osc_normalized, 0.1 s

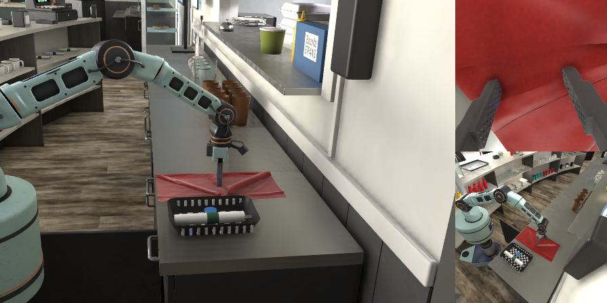R 666 -316 7, 1 0 -100, -82 -57 0, 59. Camera -525 -1164 642, 77 53 -34, 58 -81 4

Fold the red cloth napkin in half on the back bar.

[-0.022, 0.021, -0.002, 0.000, 0.000, 0.000, -0.49]
